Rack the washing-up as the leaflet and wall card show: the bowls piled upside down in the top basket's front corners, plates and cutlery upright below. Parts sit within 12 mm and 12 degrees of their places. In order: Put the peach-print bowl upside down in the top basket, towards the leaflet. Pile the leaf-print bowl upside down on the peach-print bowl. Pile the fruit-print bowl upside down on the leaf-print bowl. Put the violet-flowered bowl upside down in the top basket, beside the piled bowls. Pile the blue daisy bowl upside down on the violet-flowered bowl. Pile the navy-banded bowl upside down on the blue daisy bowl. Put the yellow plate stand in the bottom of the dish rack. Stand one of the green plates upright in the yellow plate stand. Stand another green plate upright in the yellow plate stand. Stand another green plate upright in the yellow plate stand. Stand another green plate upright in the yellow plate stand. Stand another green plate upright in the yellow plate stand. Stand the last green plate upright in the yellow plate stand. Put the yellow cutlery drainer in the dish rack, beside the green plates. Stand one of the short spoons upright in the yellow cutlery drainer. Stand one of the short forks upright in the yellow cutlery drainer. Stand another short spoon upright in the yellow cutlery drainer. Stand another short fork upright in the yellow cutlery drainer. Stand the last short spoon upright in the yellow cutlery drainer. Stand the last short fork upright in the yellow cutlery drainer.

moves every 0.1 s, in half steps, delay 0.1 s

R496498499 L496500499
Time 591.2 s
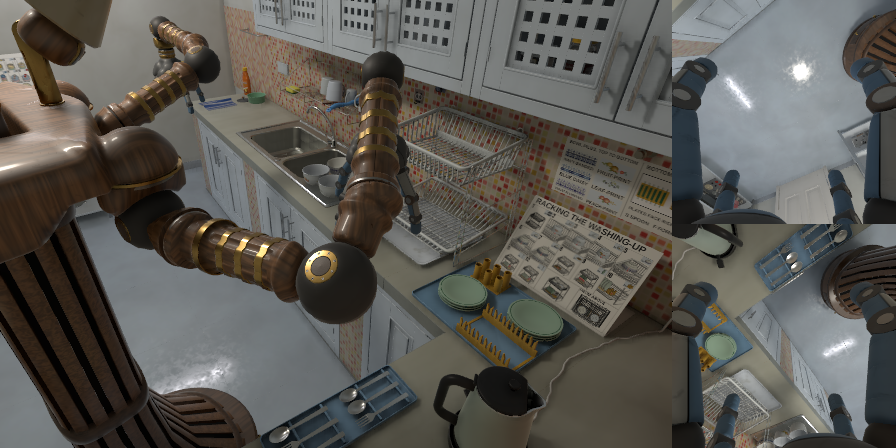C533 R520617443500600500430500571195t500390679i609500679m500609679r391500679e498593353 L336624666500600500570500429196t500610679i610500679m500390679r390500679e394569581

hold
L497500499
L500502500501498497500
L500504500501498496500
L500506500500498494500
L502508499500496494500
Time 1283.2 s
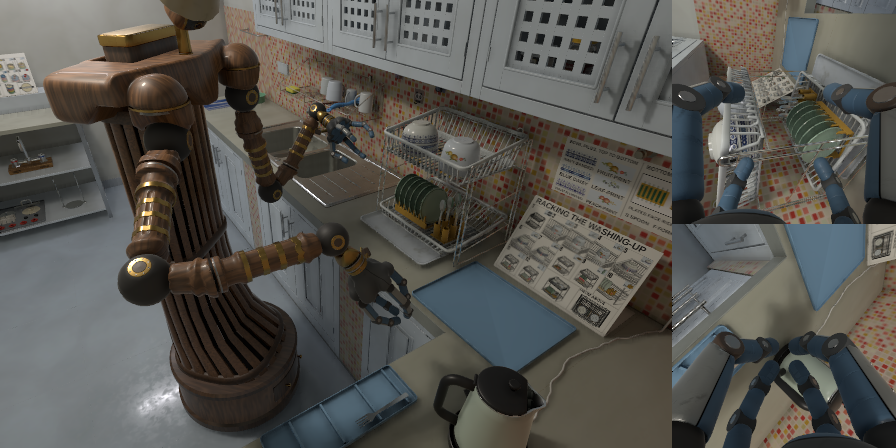C533 R539698440560579494550456425024t500478679i522500679m500522679r478500679e397644415 L521667652562532428428559464130t500575679i574500679m500425679r426500679e424717652

R485516446521526511500e501506502
R488520449522526513500e505506502
R487524454522528513500e512506504
R488524455522526513500e512506504
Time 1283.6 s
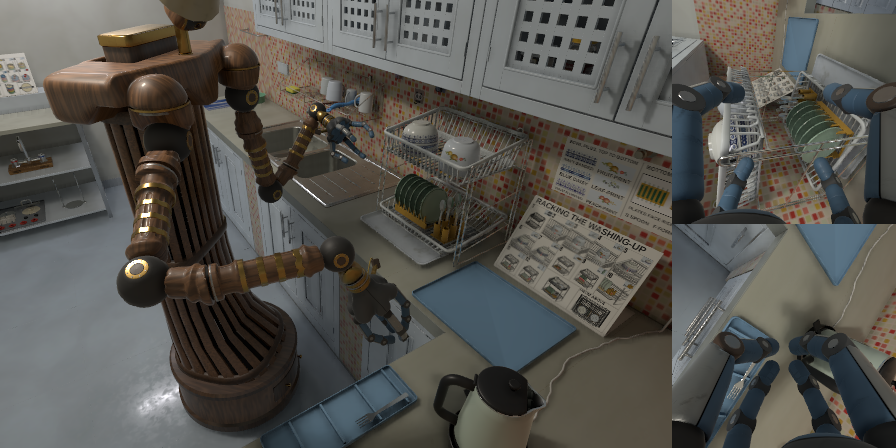C533 R536703428551586497535475410024t500478679i522500679m500522679r478500679e397645415 L521667652562532428428559464130t500575679i574500679m500425679r426500679e424718652

R489526457522526513500e515506505
R492528460522526513500e519506506
R491532463522526513500e524508506
R493534464522526513500e524510508
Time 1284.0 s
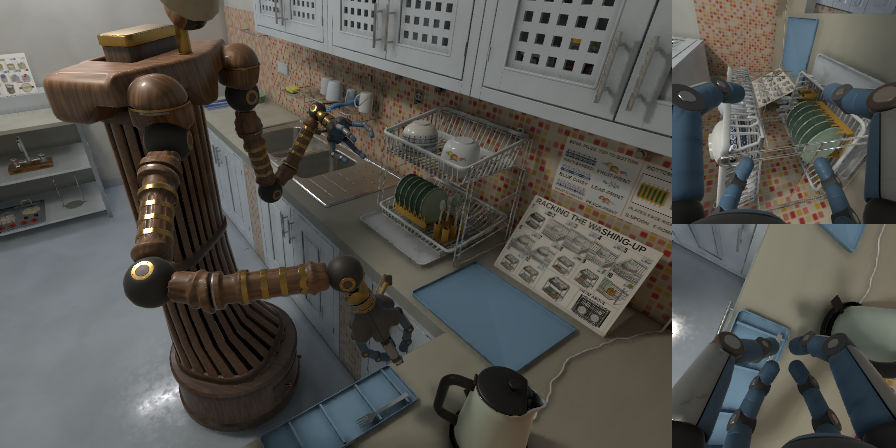C533 R534710419542591503518495402024t500478679i522500679m500522679r478500679e400647416 L521667652562532428428559464130t500575679i574500679m500425679r426500679e424718652

R494534466520526514500e529506509
R493534469520526514500
R491534469522526513500
R489532470521526511500
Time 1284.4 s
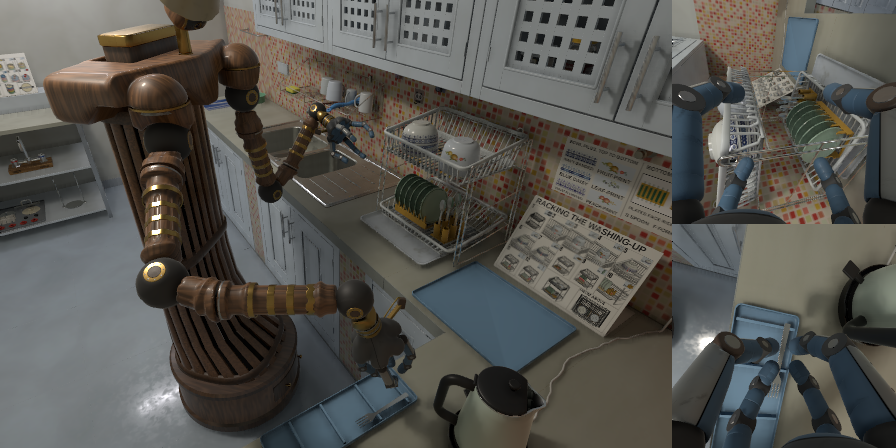C533 R532718411534593512497514401024t500478679i522500679m500522679r478500679e405649418 L521667652562532428428559464130t500575679i574500679m500425679r426500679e424718652

R490536472517522511500
R491542476512516509500
R497548486508510505500
R500548494503506503500e524512513
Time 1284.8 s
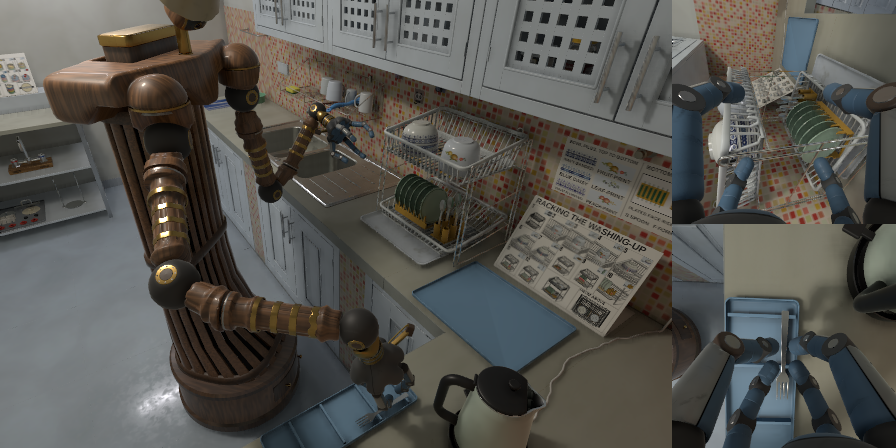C533 R531728406529594519483524404024t500478679i522500679m500522679r478500679e410653421 L521667652562532428428559464130t500575679i574500679m500425679r426500679e424718652

R499528498
R498506501
hold
hold
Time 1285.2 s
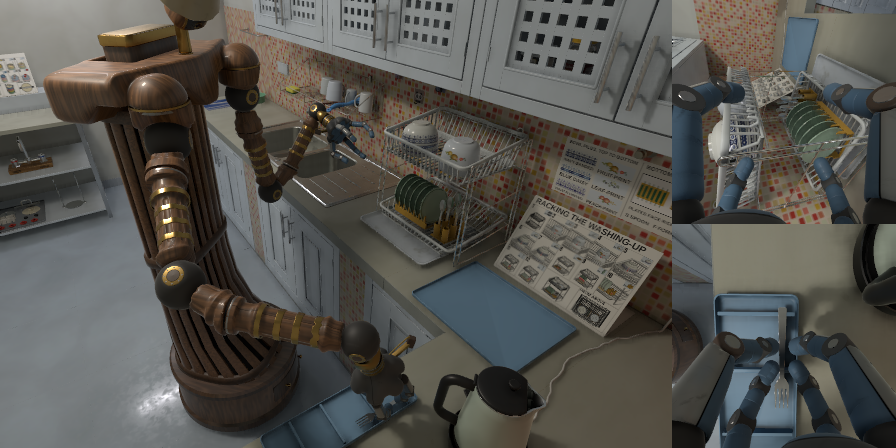C533 R531732405529594518482524405024t500478679i522500679m500522679r478500679e411653422 L521667652562532428428559464130t500575679i574500679m500425679r426500679e424717651

R499498503
hold
R499498504
R502498506
hold
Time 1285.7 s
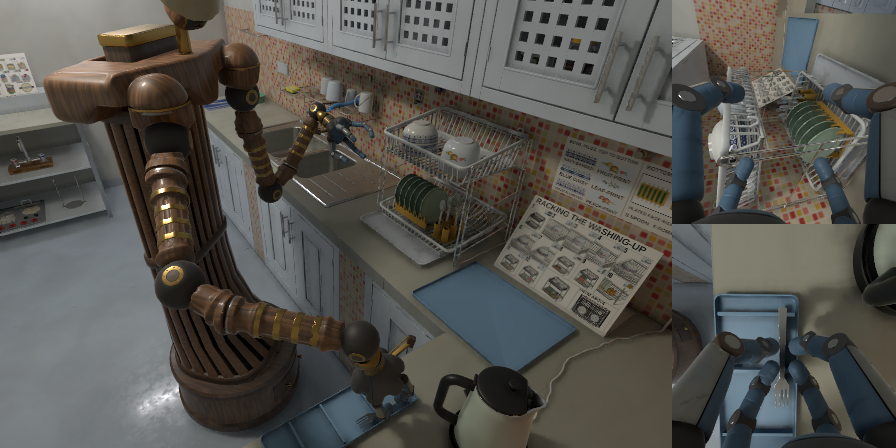C533 R531733405529594518482524405024t500478679i522500679m500522679r478500679e411654422 L521667652562532428428559464130t500575679i574500679m500425679r426500679e424717651

hold
hold
R498512505500502500500
R499526509
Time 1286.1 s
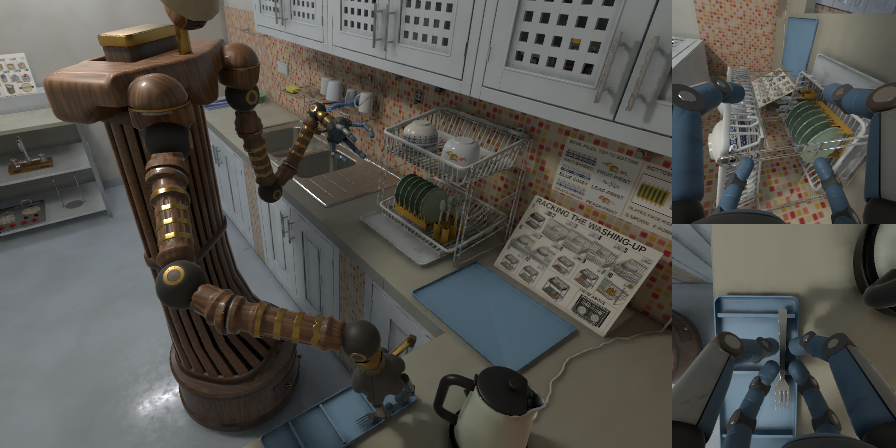C533 R531734406529594518481524405024t500478679i522500679m500522679r478500679e411654422 L521667652562532428428559464130t500575679i574500679m500425679r426500679e424717651

R500530511
R497522510500498500500
R493514511500496500500
R493510511500494500500
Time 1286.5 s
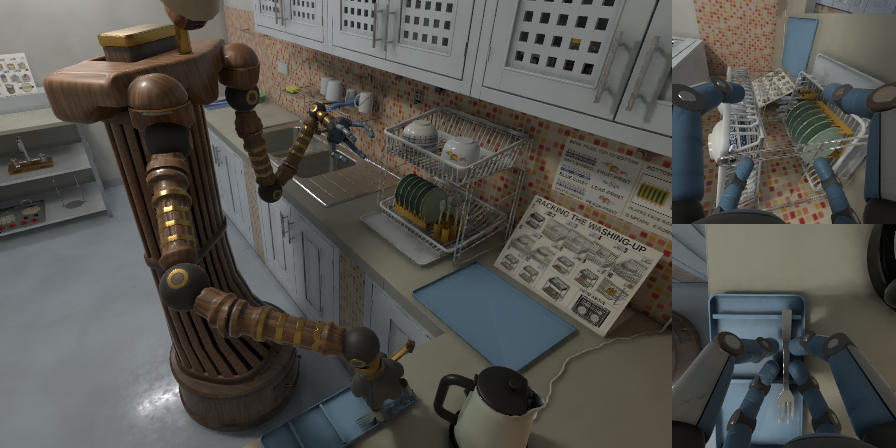C533 R531740408528594519483524405024t500478679i522500679m501522679r478500679e412657424 L521667652562532428428559464130t500575679i574500679m500425679r426500679e424717651

R493508511500492500500
R493506511500492500500
hold
Rm499501500
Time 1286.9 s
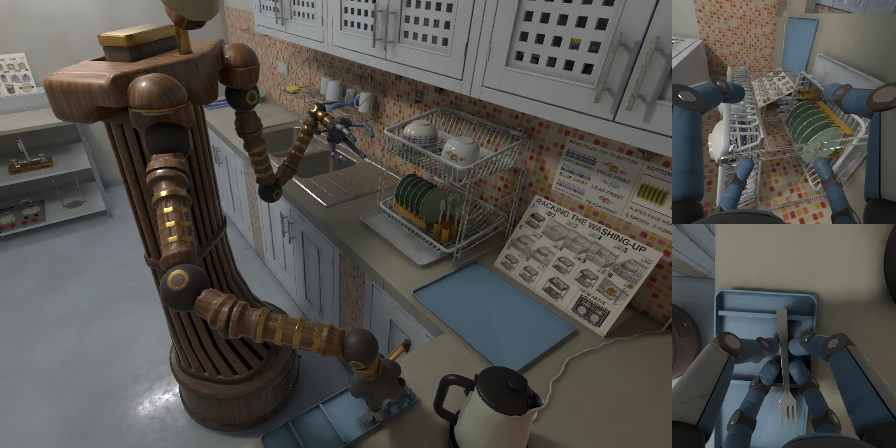C533 R530741409527594520488524404024t500478679i522500679m501521678r479500678e412658425 L521667652562532428428559464130t500575679i574500679m500425679r426500679e424717651

R499500503t500502500i497500500m499498500r502500500
Rt500505500i495500500m499496500r504500500
Ri495500500r504500501
R499498503t500505500i494500500m499496501r504500501
Rt500499500i494500500m499501501r499500501
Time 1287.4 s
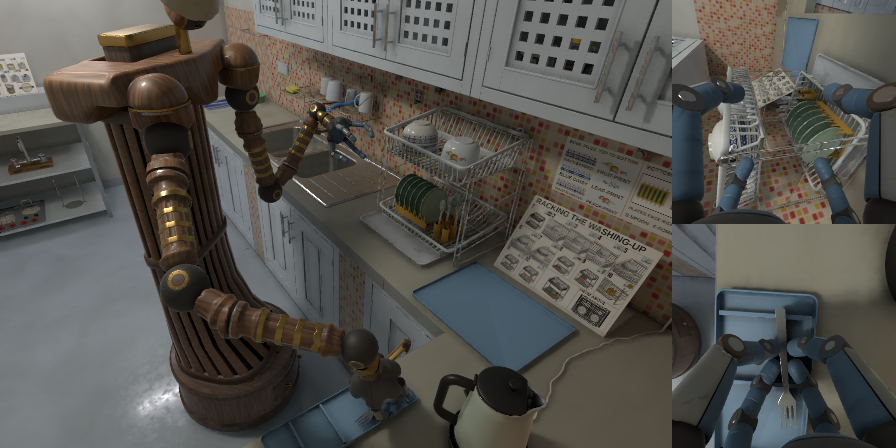C533 R530741409527594520487524404017t500482679i518500679m501518679r482500679e412658425 L521667652562532428428559464130t500575679i574500679m500425679r426500679e424717651

Ri494500500m499502500
Rt500503499i496500498m499496498r505501498
Rt500506498i494500496m499493497r508501497
hold
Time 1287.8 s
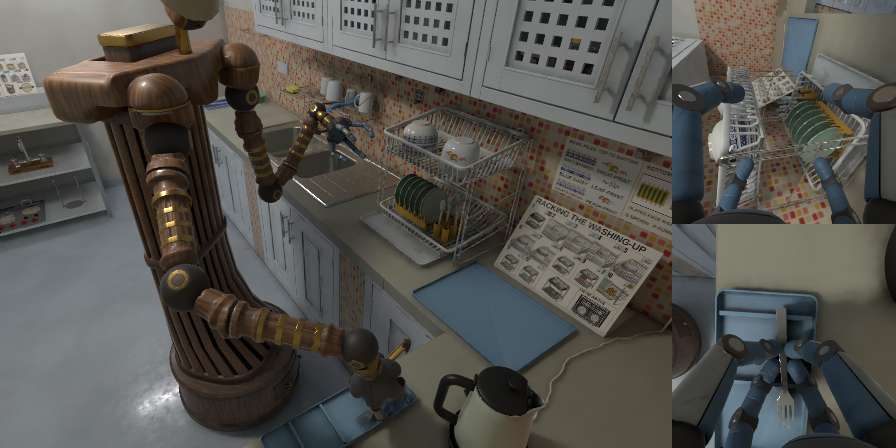C533 R530741409527594520487524404016t500483679i515500680m500518679r482499679e412658425 L521667652562532428428559464130t500575679i574500679m500425679r426500679e424717651

Ri495500496r507501496
R499498503
Rt500502499i497499498m499494497
Ri498499499m499495497r505501497
Ri499499500r505502498
R499496503t500501499m498495498
R499492503
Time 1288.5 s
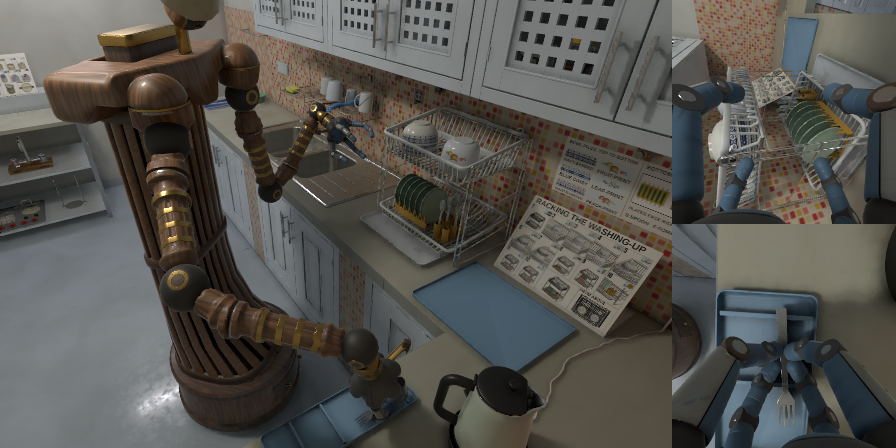C533 R530741409527594520487524404012t500485678i514501678m501517678r484499679e412658425 L521667652562532428428559464130t500575679i574500679m500425679r426500679e424717651

R499486503
R499474503e499484492
R499464503r505503497
R496456501m497496497
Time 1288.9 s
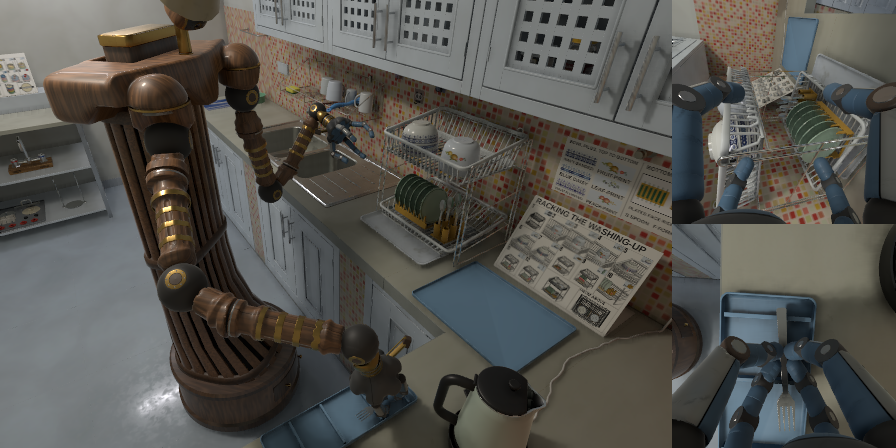C533 R530736409527594520487524404011t500485677i513500678m501516679r484499679e411656423 L521667652562532428428559464130t500575679i574500679m500425679r426500679e424718652

R499454503
R499470503
R499488503i498500499m499497499r504501498
hold
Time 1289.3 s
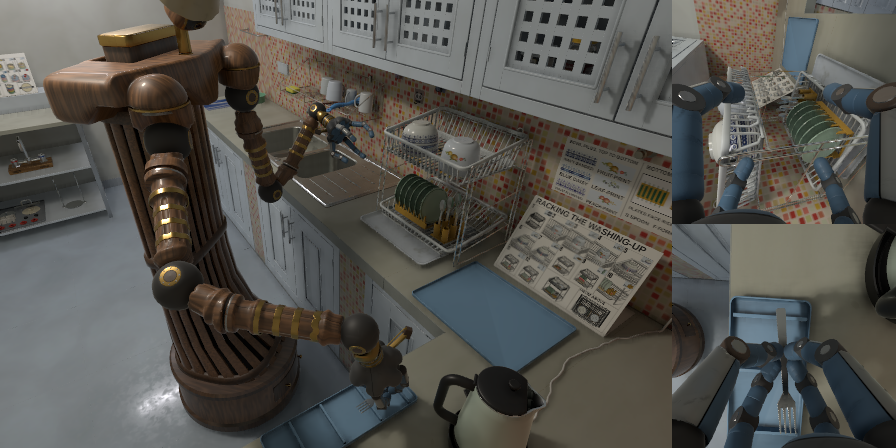C533 R530730409527594520487524404011t500486677i513500678m502516678r484499678e410654422 L521667652562532428428559464130t500575679i574500679m500425679r426500679e424718652

hold
R500468517499484498500
R499440532498468494500m498497498e502474489
R500448540495466491500
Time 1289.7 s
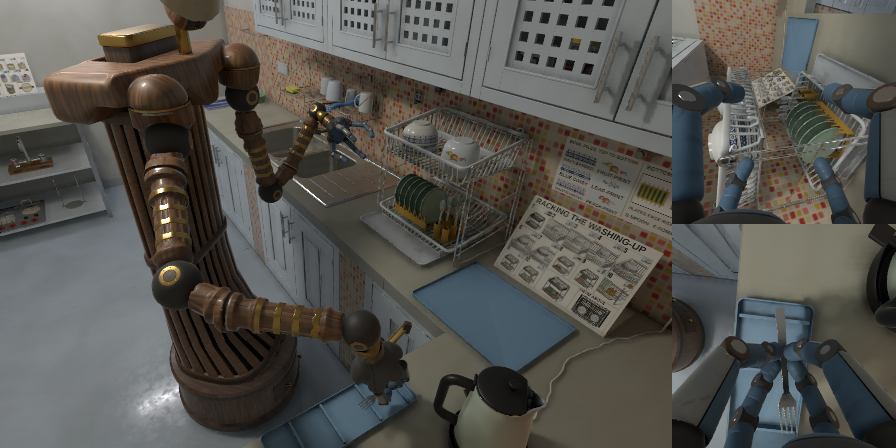C533 R530724413527594523499524403011t500486677i513500678m502516678r484498678e409651420 L521667652562532428428559464130t500575679i574500679m500425679r426500679e424718652

R502472546491466488500
R504488547490466484500t500501500i498500499
R506492547489468483500i497500498m498496498r505502497
R507496549489470481500e482514502
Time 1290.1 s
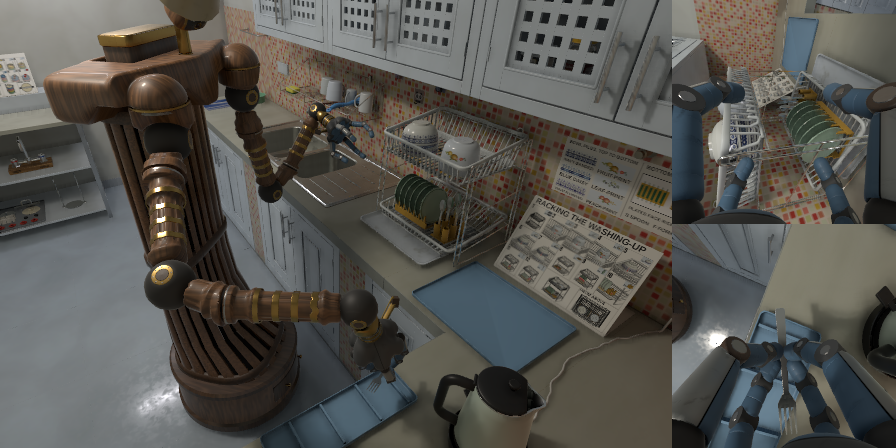C533 R531720423531592523526514405010t500486677i512500678m502516678r484498678e406653420 L521667652562532428428559464130t500575679i574500679m500425679r426500679e424718652

R507496549491468480500t500501499
R508496550491468482500r505502498
R508494552489470483500m498495498
R510494550489470483500
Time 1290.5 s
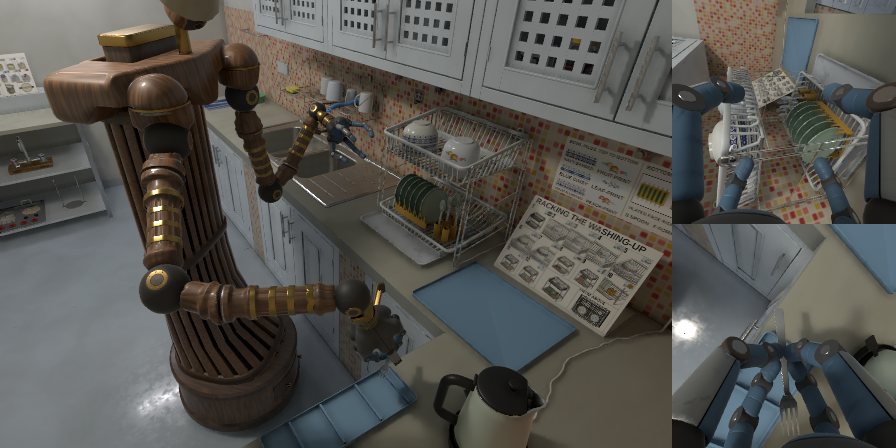C533 R534720434539589523550501413009t500487677i512500677m502516678r484498678e402656421 L521667652562532428428559464130t500575679i574500679m500425679r426500679e424717652

R509492548489468481500m498496498e495510504
R510492550489468481500e497508503
R510490552489468481500e499510504
R509492554489470481500e500512506
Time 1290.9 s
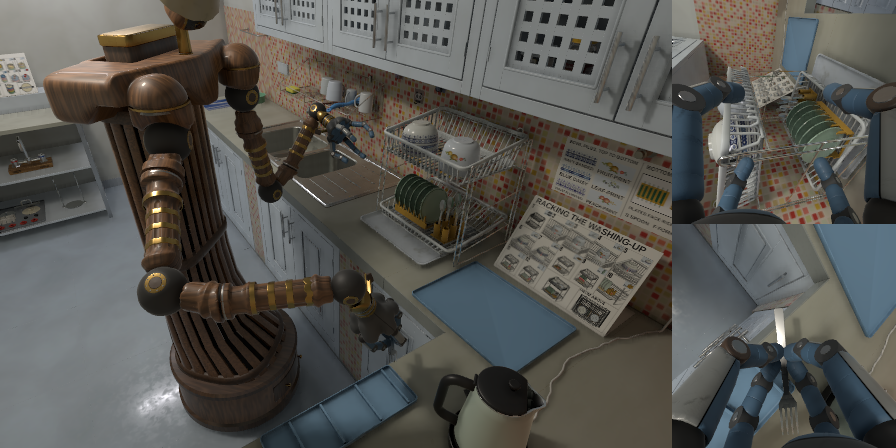C533 R537718444545585526569485429009t500487677i512500677m502516678r484498678e401658422 L521667652562532428428559464130t500575679i574500679m500425679r426500679e424718652

R507492559489470483500
R508486563489470481500
R511482566488470479500
R513480570486472479500e510504505
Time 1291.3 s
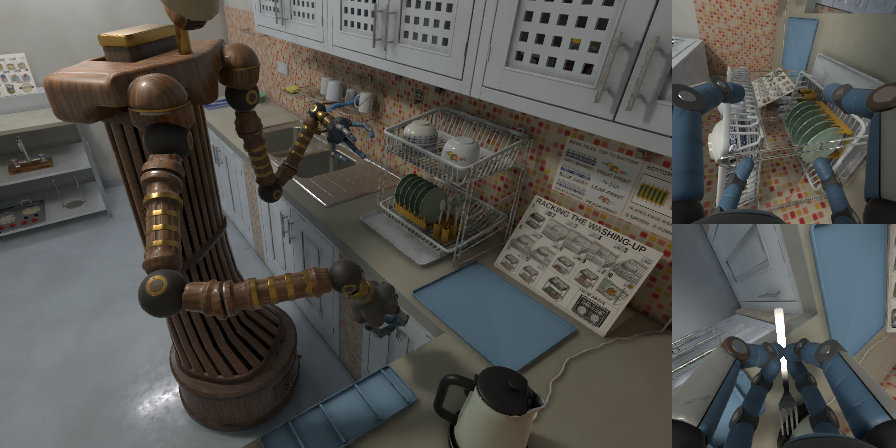C533 R539716458551581529580468449009t500487677i512500677m502516678r484498678e400661423 L521667652562532428428559464130t500575679i574500679m500425679r426500679e424717652

R512480574487472481500e514500503
R513480576486472479500e517504505
R514480580486472479500
R515478582486472479500
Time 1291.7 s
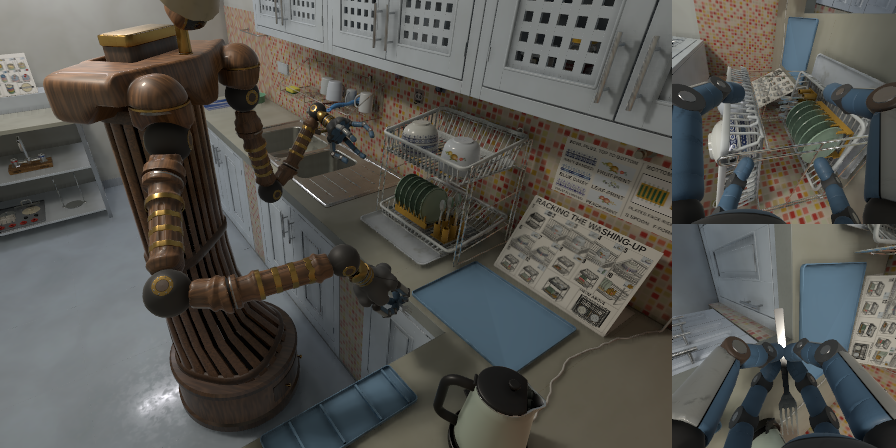C533 R543712475556576532582451471009t500487677i512500677m502515678r484498678e403662424 L521667652562532428428559464130t500575679i574500679m500425679r426500679e424718652

R516476584485472478500
R517474583484472478500e532496507
R519470582484474478500e538490505
R521472586484474478500e542496510
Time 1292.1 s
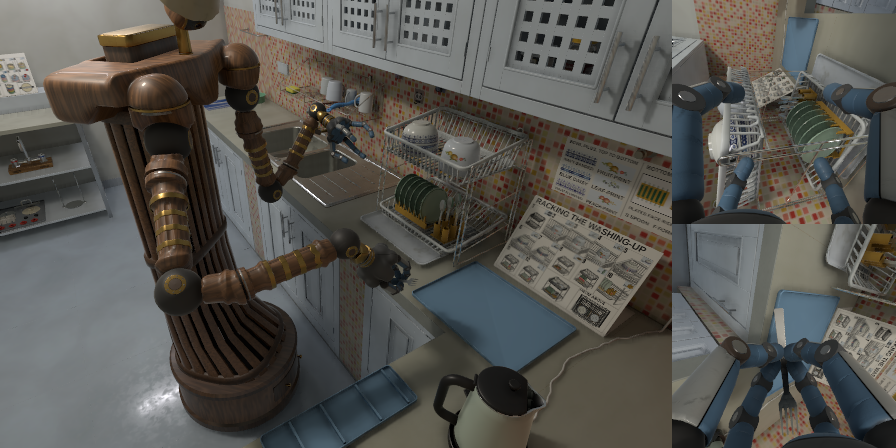C533 R548706493561571535577436495009t500487677i512500677m502515678r484498678e410661426 L521667653562532428428559464130t500575679i574500679m500425679r426500679e424717652

R523480587482476479500e549500516
R528482588481476477500e554498521
R530484587479476478500e558498524
R533486586479478478500e563498528
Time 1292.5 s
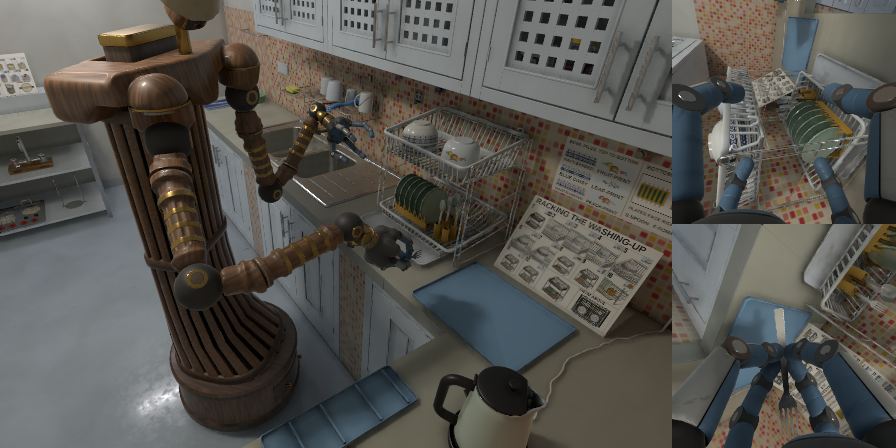C533 R554702513565566537564426520009t500487677i512500677m502515678r484498678e421661430 L521667653562532428428559464130t500575679i574500679m500425679r426500679e424717651

R534490583477480478500e565498532
R537494584477480478500e567502537
R539496590477482478500e570504545
R540496592475482477500e572502551
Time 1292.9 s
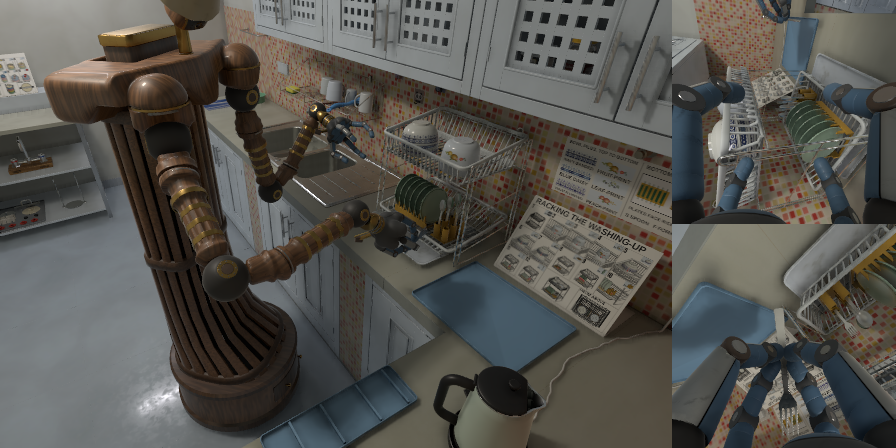C533 R563701532569562536547422542009t500487677i512500677m502515678r484498678e436660438 L521667653562532428428559464130t500575679i574500679m500425679r426500679e424718652

R542496591475484477500e574500556
R544498591475484477500
R545498590473484478500
R548496591473484478500
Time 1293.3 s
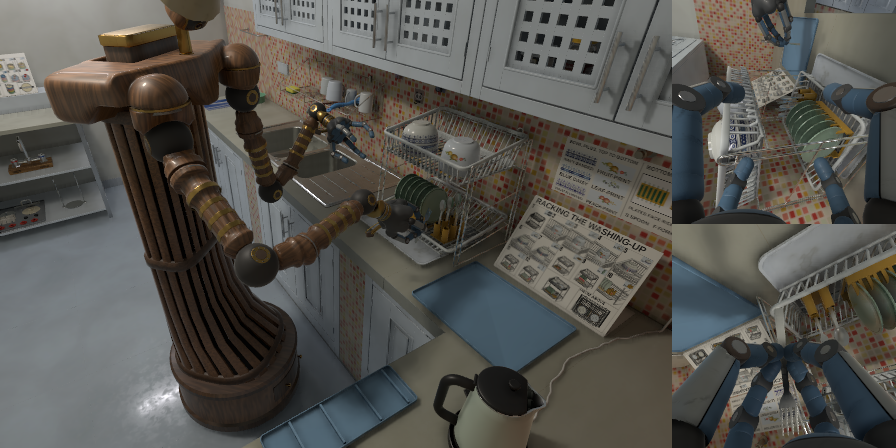C533 R574701553574557534527427563009t500487677i512500677m502515678r484498678e452659451 L522667653562532428428559464130t500575679i574500679m500425679r426500679e424718652

R550496590477482478500e572480570
R557502581483480483500
R566506570487476488500
R575512560494472494500
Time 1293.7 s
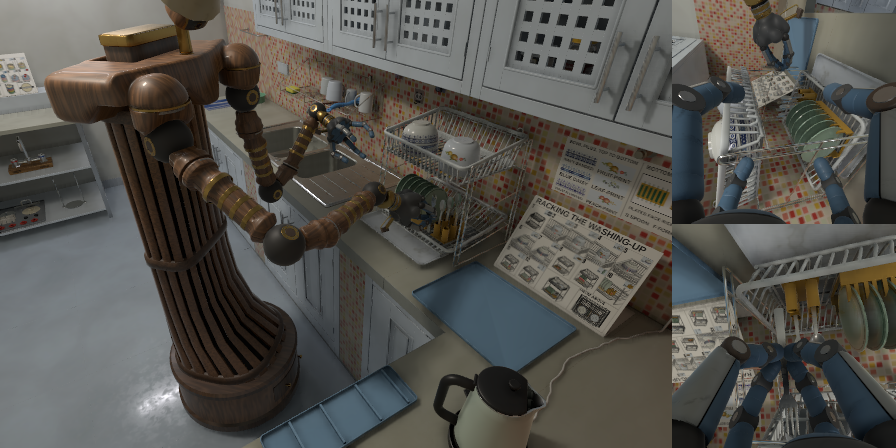C533 R587701572575553538507436576009t500487677i512500677m502515678r484498678e468653465 L522667653562532428428559464130t500575679i574500679m500425679r426500679e424718652

R580512552499472498500
R571508538502482499500
R552504526
R526502512
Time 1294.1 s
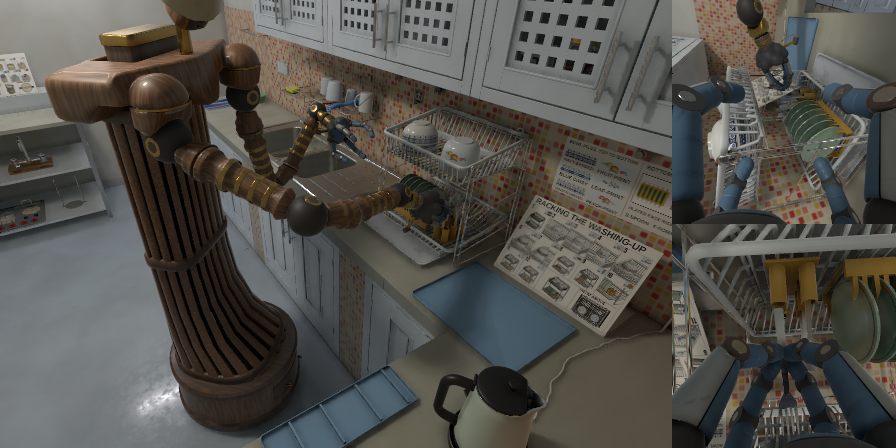C533 R603705583570553549495436577009t500487677i512500677m502515678r484498678e480641479 L522667653562532428428559464130t500575679i574500679m500425679r426500679e424718652

hold
Ri499500500r504502498
Rt500499501m498498499
hold
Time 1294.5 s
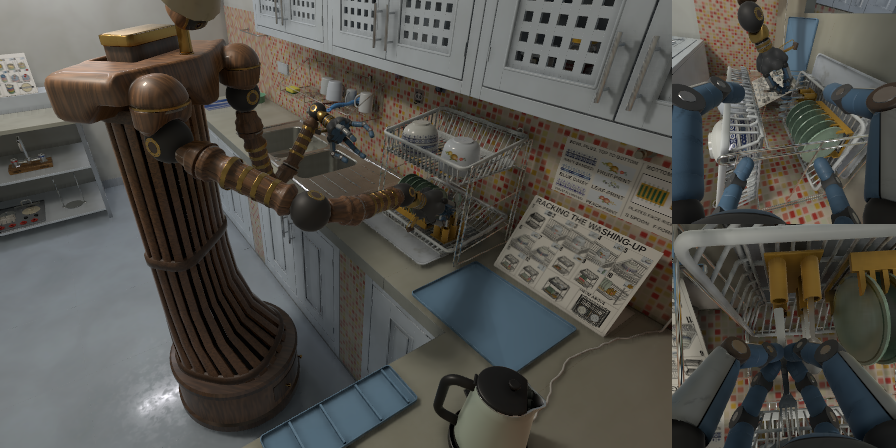C533 R604704583570553548496436576009t500486677i512500677m502515678r484498678e480641480 L521667653562532428428559464130t500575679i574500679m500425679r426500679e424718652

hold
R497498497
R496498495
hold
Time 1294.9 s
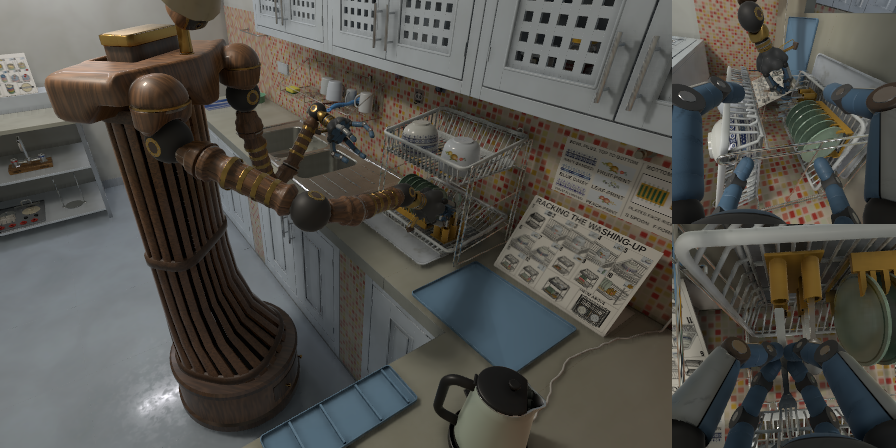C533 R604705583570553548496436576010t500486678i512500677m502516678r484498678e480641480 L522667653562532428428559464130t500575679i574500679m500425679r426500679e424718652

R495498498
hold
hold
R500500500502498499500
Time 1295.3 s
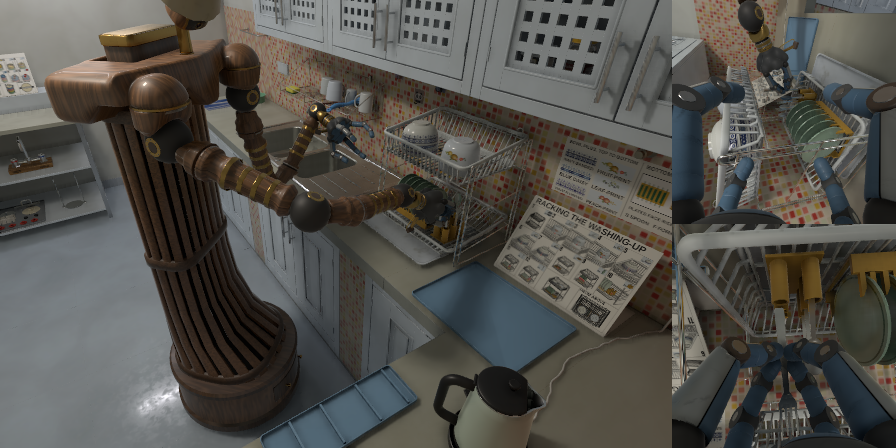C533 R603705583570553548496436576010t500486678i512500677m502516678r484498678e480641479 L522667653562532428428559464130t500575679i574500679m500425679r426500679e424718652

R503504501504496501500
R503504503504496501500
R503502501
R498502501502498499500
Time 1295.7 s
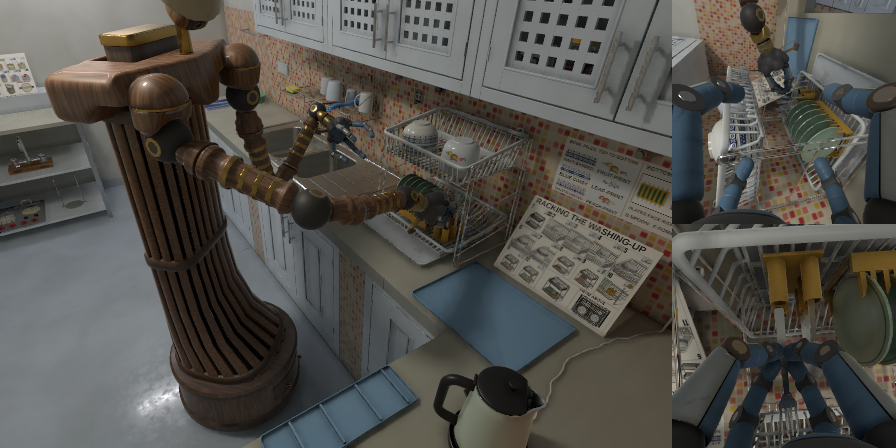C533 R605706583569552551494434575010t500486678i512500677m502516678r484498678e481640481 L522667653562532428428559464130t500575679i574500679m500425679r426500679e424718652

hold
hold
R497496499
hold
R497498499
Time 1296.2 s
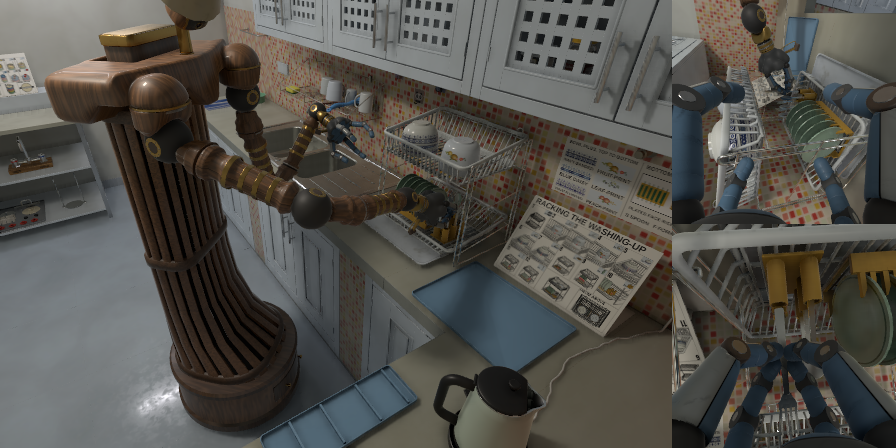C533 R605706583568551552494433574010t500486678i512500677m502516678r484498678e481639481 L521667653562532428428559464130t500575679i574500679m500425679r426500679e424718652

R497504499501500502500
R495510498499500503500
R494512496
R492512496
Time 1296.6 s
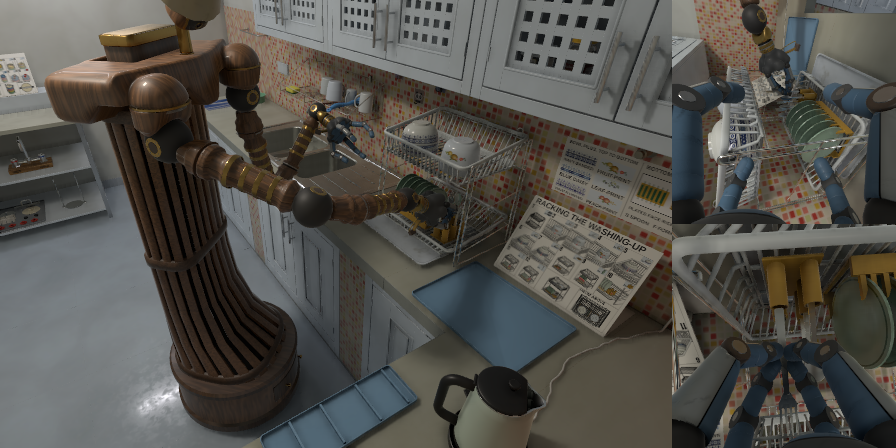C533 R605708583568552552494434575010t500486678i512500677m502516678r484498678e482639481 L522667653562532428428559464130t500575679i574500679m500425679r426500679e424718652

R489510493501502502500
R485506493
R485504493500500500500
R485504493t500501499i499500499m498497498
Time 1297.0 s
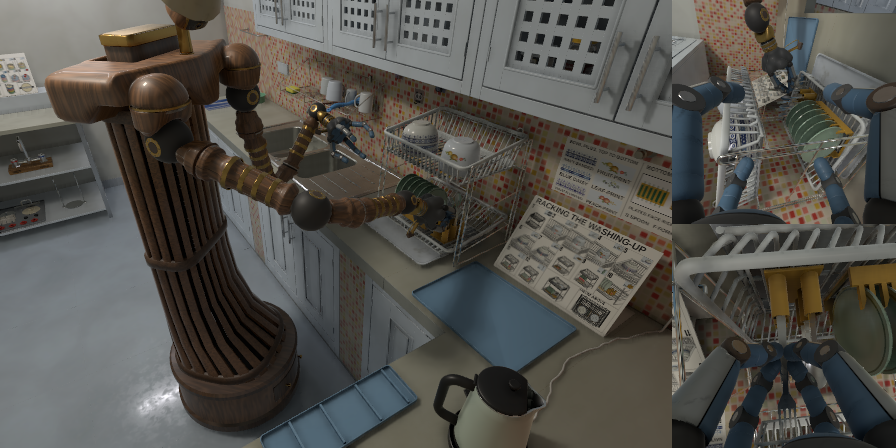C533 R603710582568553551496433575011t500486678i512500677m502516678r485498678e480642480 L522667653562532428428559464130t500575679i574500679m500425679r426500679e424718652

R497498499m498496498
hold
Ri499500499
hold
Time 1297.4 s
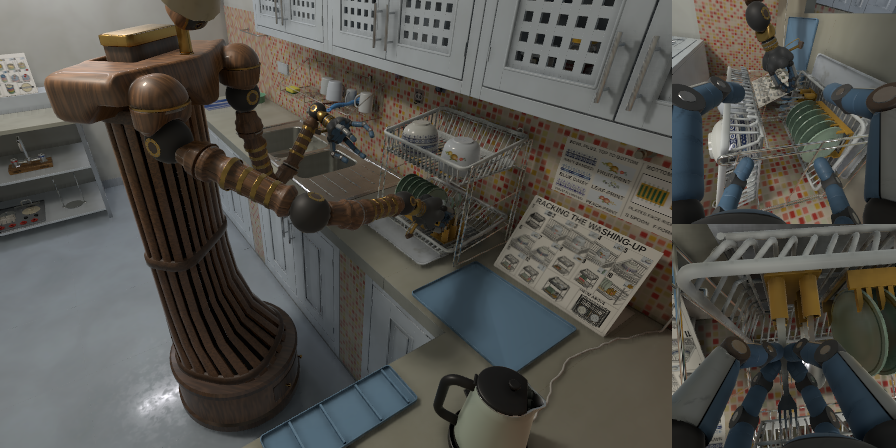C533 R603711582568553551495434575010t500486677i512500677m502516678r485498678e480642480 L522667653562532428428559464130t500575679i574500679m500425679r426500679e424718652

hold
Rr505502498
Rt500501500i498500499
hold
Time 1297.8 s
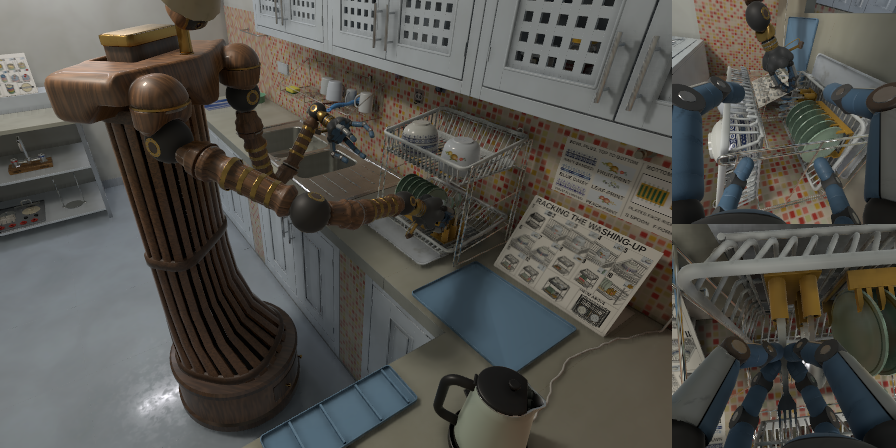C533 R603711582568553551495434575009t500487677i512500677m502516678r485498678e480642480 L522667653562532428428559464130t500575679i574500679m500425679r426500679e424718652

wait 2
R492496496
R488498491
R488504491
R490508495
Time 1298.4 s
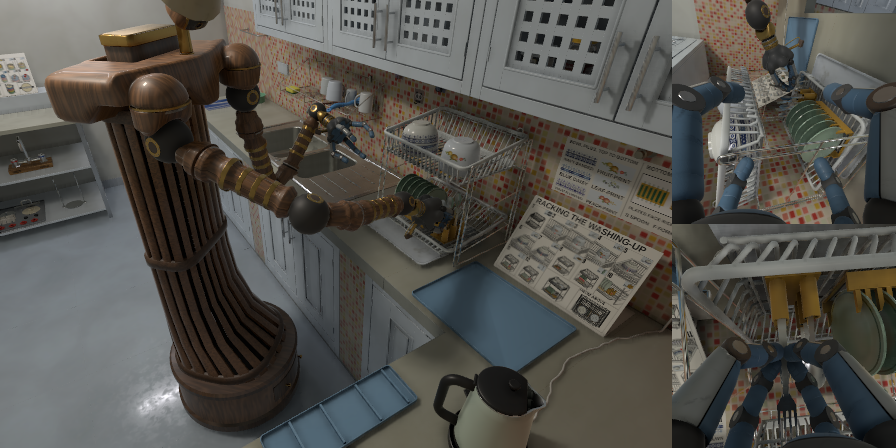C533 R601711581568553551495434575009t500487677i511500677m502516678r485498678e479643478 L521667653562532428428559464130t500575679i574500679m500425679r426500679e424718652

R496512499
R500516500
R500516500
R502516499
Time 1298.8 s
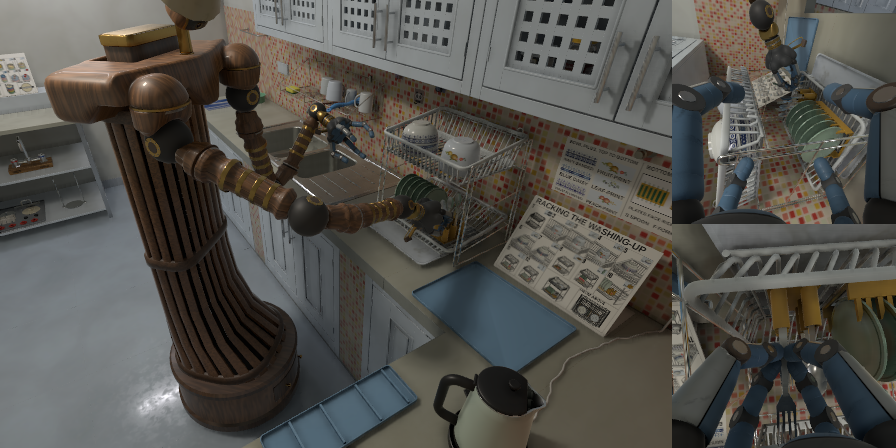C533 R602715581568553551495434575009t500487677i511500677m502516678r485498678e479645479 L522667653562532428428559464130t500575679i574500679m500425679r426500679e424718652

R500516500
R498514501r504502497
R497508499
hold
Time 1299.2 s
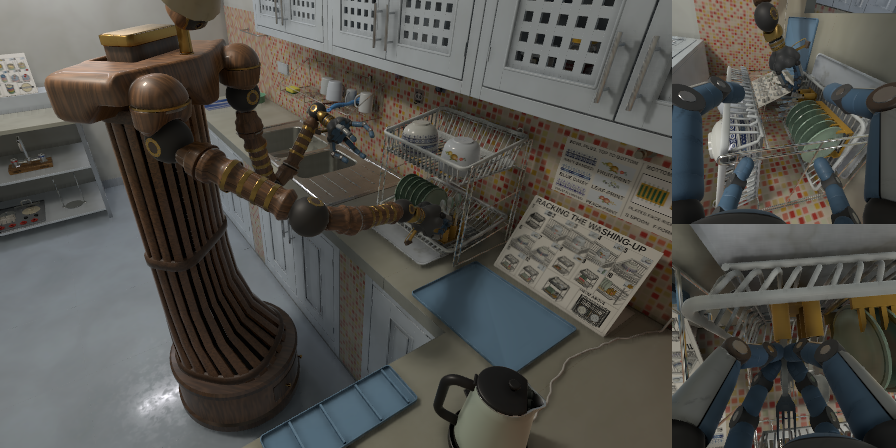C533 R602718581568553551495433575009t500487677i511500677m502516678r485498678e479646481 L522667653562532428428559464130t500575679i574500679m500425679r426500679e424718652

hold
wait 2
R496496499
hold
R496496499
